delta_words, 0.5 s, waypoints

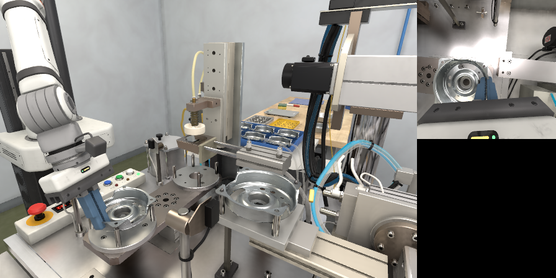R -208 306 382, 30 95 -12, -39 1 -92, 3. Camera 1316, 0 34 94, 100 0 0

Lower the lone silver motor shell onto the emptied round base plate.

R down 12 tipaway 0 close 3
